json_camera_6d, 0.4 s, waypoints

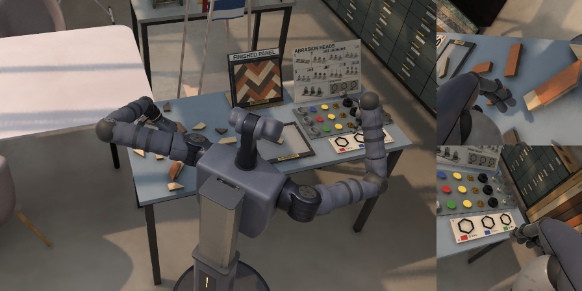R 581 -93 1756, -5 69 72, 52 -60 61, 96, tips 15 -12 123, 21 106 124, 4 106 125, -13 107 122, -28 104 102. L -231 -10 1975, -4 69 72, -96 -23 17, 48, tips 15 -15 125, 24 -78 126, 6 -78 125, -10 -40 66, -21 -39 60. Base. Camera 1530, 5 -69 -72
{"right": {"position": [0.581, -0.093, 1.756], "rotation": [-0.851, -0.404, 0.336, 0.524, -0.595, 0.609], "gripper": 0.096, "thumb": [0.015, -0.012, 0.123], "index": [0.021, 0.106, 0.124], "middle": [0.004, 0.106, 0.125], "ring": [-0.013, 0.107, 0.122], "little": [-0.028, 0.104, 0.102]}, "left": {"position": [-0.231, -0.010, 1.975], "rotation": [-0.279, 0.683, -0.675, -0.959, -0.228, 0.166], "gripper": 0.048, "thumb": [0.015, -0.015, 0.125], "index": [0.024, -0.078, 0.126], "middle": [0.006, -0.078, 0.125], "ring": [-0.010, -0.040, 0.066], "little": [-0.021, -0.039, 0.060]}, "base": [0.000, 0.000, 0.000]}

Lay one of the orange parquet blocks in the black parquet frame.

{"right": {"position": [0.581, -0.094, 1.757], "rotation": [-0.851, -0.404, 0.336, 0.524, -0.595, 0.610], "gripper": 0.096, "thumb": [0.015, -0.012, 0.123], "index": [0.021, 0.106, 0.124], "middle": [0.004, 0.106, 0.125], "ring": [-0.013, 0.107, 0.122], "little": [-0.028, 0.104, 0.102]}, "left": {"position": [-0.203, 0.095, 1.953], "rotation": [-0.279, 0.683, -0.675, -0.959, -0.230, 0.164], "gripper": 0.047, "thumb": [0.015, -0.015, 0.125], "index": [0.024, -0.078, 0.126], "middle": [0.006, -0.078, 0.125], "ring": [-0.009, -0.040, 0.066], "little": [-0.021, -0.039, 0.060]}, "base": [0.000, 0.000, 0.000]}
